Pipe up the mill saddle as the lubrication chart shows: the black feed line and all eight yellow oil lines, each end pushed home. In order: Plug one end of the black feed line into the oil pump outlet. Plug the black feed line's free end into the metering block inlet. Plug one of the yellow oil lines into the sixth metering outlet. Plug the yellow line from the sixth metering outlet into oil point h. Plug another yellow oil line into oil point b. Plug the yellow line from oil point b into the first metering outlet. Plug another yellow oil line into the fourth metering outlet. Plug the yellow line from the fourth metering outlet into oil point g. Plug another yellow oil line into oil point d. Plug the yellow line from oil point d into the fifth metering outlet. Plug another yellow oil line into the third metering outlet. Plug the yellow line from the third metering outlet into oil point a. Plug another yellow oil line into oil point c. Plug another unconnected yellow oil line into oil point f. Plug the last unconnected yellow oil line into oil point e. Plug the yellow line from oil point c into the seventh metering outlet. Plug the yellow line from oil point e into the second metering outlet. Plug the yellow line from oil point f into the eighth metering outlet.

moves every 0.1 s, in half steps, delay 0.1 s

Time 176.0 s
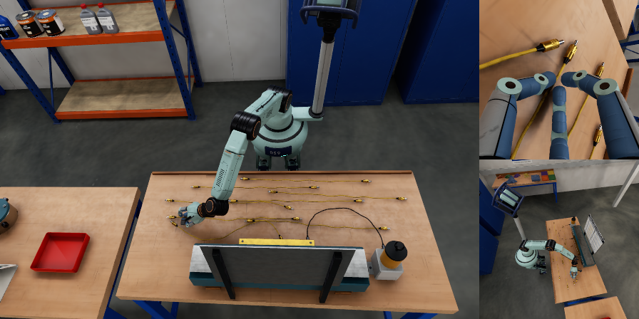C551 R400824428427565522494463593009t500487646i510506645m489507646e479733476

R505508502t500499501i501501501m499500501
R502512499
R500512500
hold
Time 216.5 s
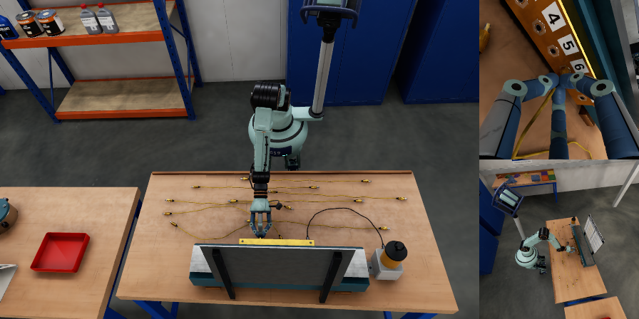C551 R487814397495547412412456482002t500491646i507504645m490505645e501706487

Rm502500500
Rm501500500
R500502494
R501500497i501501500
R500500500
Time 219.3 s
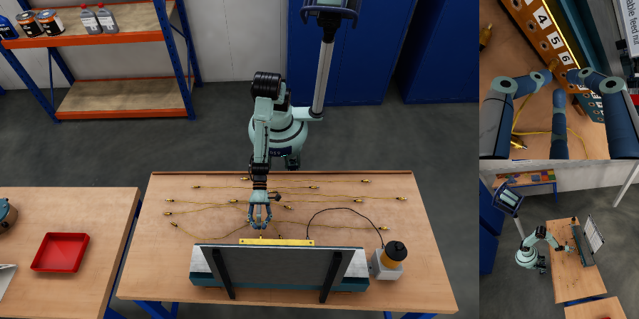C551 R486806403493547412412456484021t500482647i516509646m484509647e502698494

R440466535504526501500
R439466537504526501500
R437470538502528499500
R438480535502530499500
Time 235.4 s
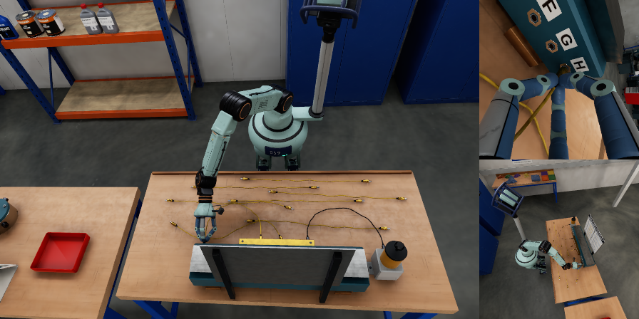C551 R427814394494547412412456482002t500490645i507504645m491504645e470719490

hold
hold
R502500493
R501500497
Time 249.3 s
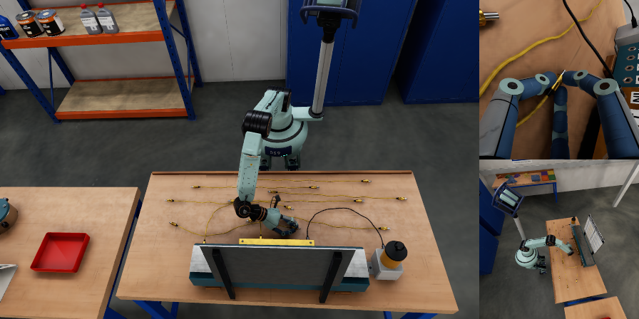C551 R523826410583554488515458410010t500488647i511507647m489509647e491729474

R503490503
R508488510500502500500t500501499
R518490521500504500500
R530496536500508500500t500501499
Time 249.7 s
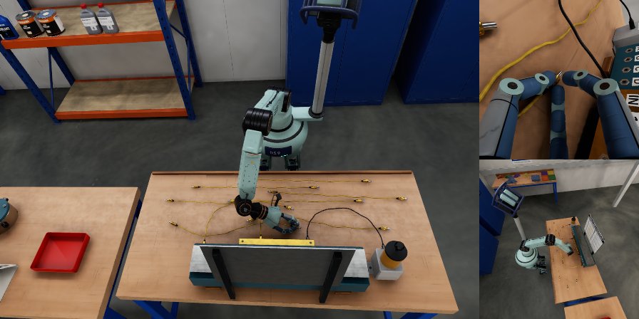C551 R524824412583555487514458410009t500487647i511507647m489504646e492727475

R534500545500508500500m500501500
R533500543500506500500t500499500m499503501
R524500530500504500500
R509506514
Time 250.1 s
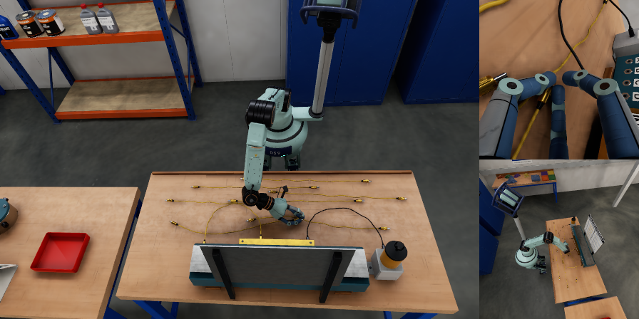C551 R531824420582554482509458410009t500487647i511507647m489505646e495719478

R499510504
R499512503
R501510502m499500500
R502508499
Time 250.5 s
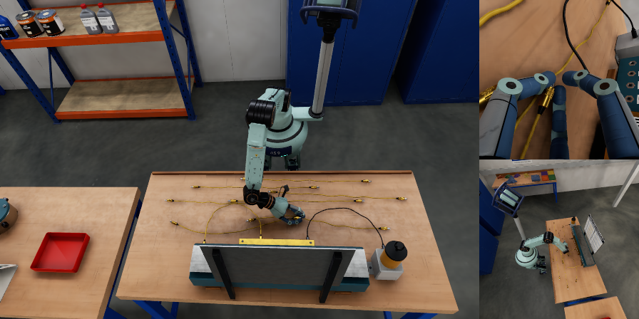C551 R531826421582554482508458410010t500487646i511507647m489507647e495719478

R502508499
hold
hold
Rm499499500
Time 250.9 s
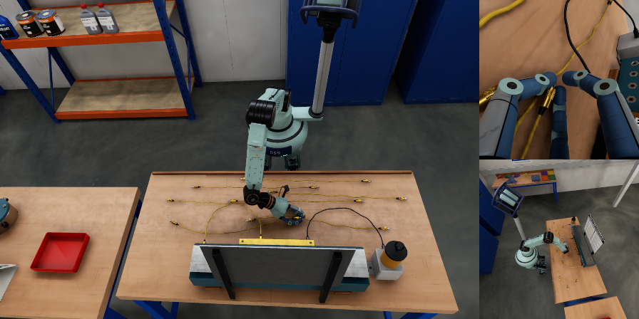C551 R531826422582555483509459409010t500488646i511507647m489507647e496719478

hold
R502504499t500498501
R501496497
R497490497497496497500
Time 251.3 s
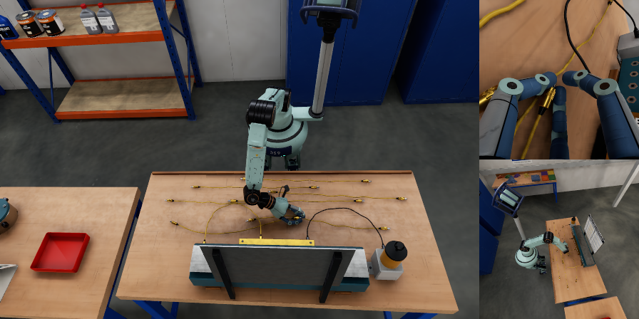C551 R531826421581555483509459409010t500488646i511507647m488507647e496719478

R489486498497490499500t500498501
R478488497499484498500t500500499
R471496498499480498500t500501500m501500500
R476504498500480500500
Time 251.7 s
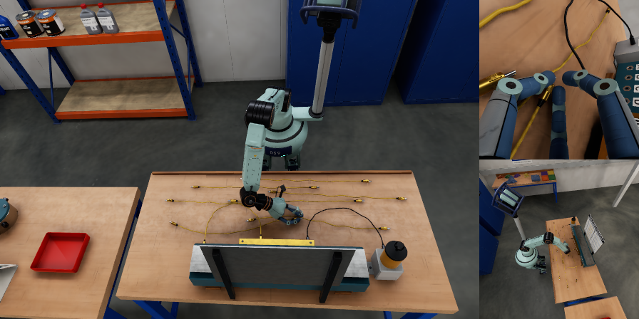C551 R528824421583554490517458411011t500486647i511507647m488506647e494720478

R489508500500488500500
R499506496
R500504489500502500500
R501502478500504500500
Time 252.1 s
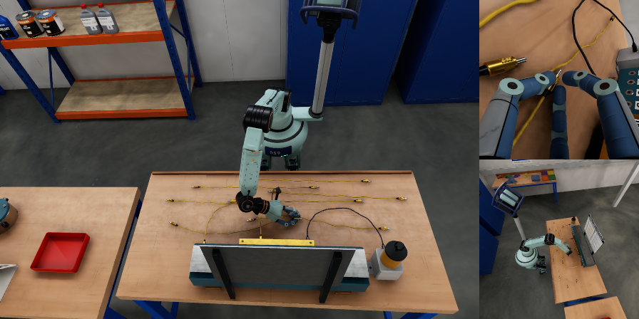C551 R526825421584554496523458412010t500487647i511507647m489507647e492724476

R502502470500508500500
R501502468500508500500
R500502470500508500500t500500499
R499502475500506500500
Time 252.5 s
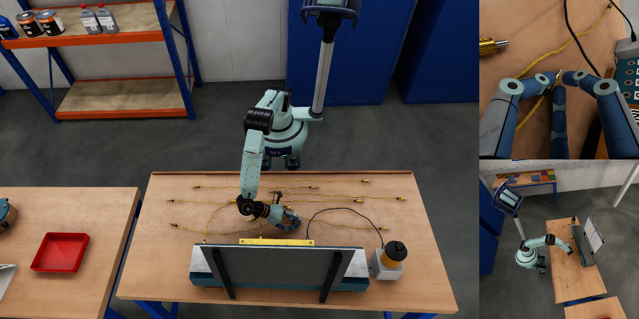C551 R526825414584554492519458411010t500487647i511507647m489507647e493726475

R500500483500504500500
R500498489t500493500i505503500m494503500
R499498496m493503500
R500498500500502500500t500494500i504502500m495502500
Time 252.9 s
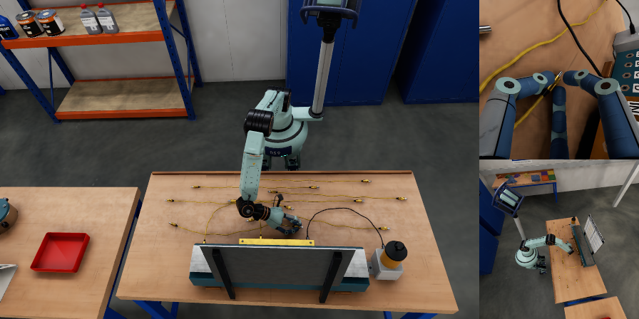C551 R526825411583554490517458411016t500483646i513508647m487508647e493728474

Rt500499500m499501500
Rt500501500
hold
hold
R499502503500508500500
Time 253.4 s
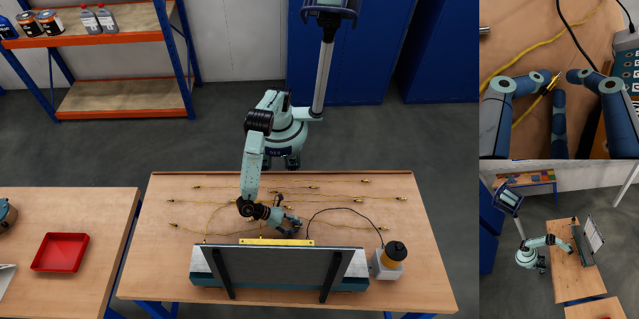C551 R526825411583554489516458411022t500481646i516509647m484510647e493727474

R498506505500516500500
R499508504500512500500
R501510502
hold
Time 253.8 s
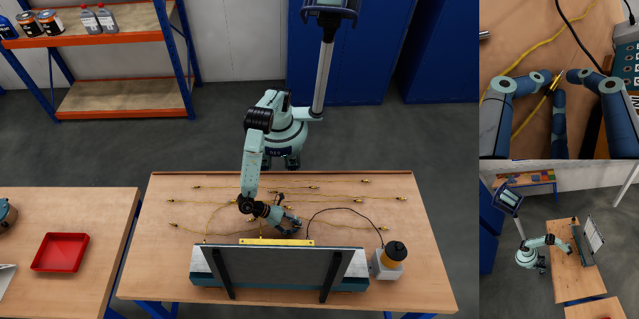C551 R526826412582554483509458410021t500482646i516509647m484510647e493725475

Rt500499501
Rt500503501i495497500m503497500
hold
Rt500499501i499499500m500499500
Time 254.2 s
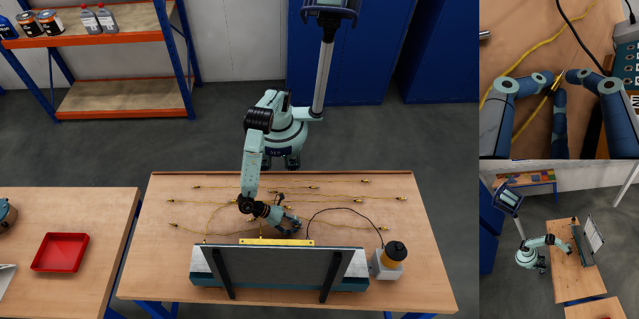C551 R526826412582554483509458410016t500485646i514508647m486509646e493725475

Rt500502499i495497497m504496498
Rt500503498m505496497
Rt500503499i495497498
Ri498499499m503497498
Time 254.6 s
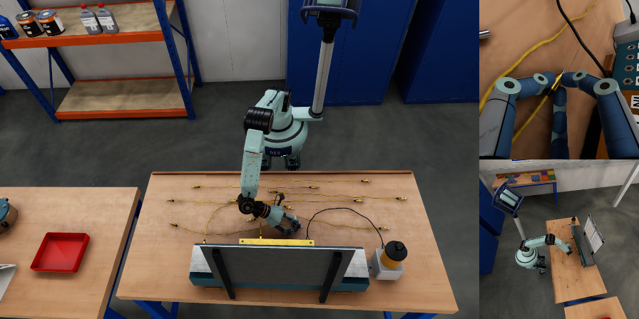C551 R526826412582554483509458410009t500487645i509505645m488508646e493726475

R500502500t500501500i500501500m502497499
Ri501501500
hold
hold
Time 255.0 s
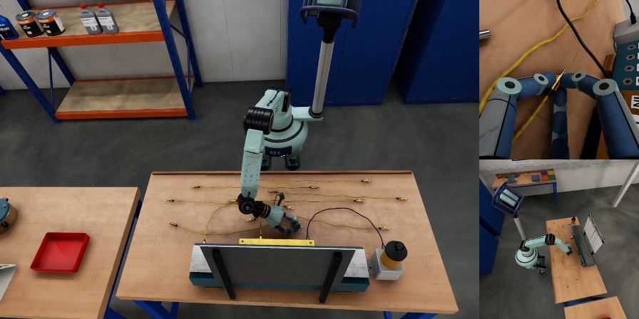C551 R526826412582554483509458410009t500487646i508505644m488509646e493726475

Rt500501499i500499500m502496498
Rt500502499i499499500m503495498
R499498498
R500490500
R503486508m502497499
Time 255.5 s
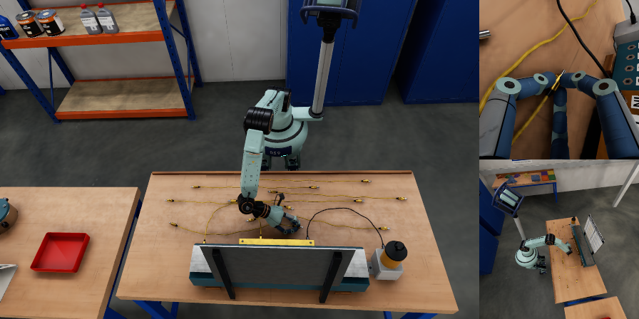C551 R526826411582554483509458410009t500486646i508505644m489508646e493726475

R506486517498496501500i501501500
R513492529500490500500
R520498542500486500500
R520502544500486500500
